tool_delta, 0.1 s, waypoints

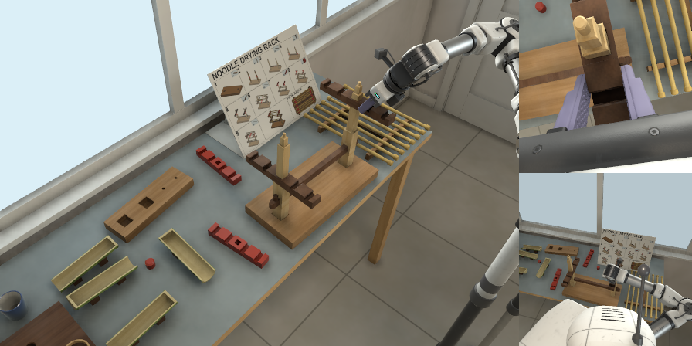R 300 816 1045, -35 87 36, 72 0 70, 34. Base. Camera 1100, 0 72 69, 100 0 0

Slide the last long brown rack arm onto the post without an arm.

R464501563500499500466 B500500500
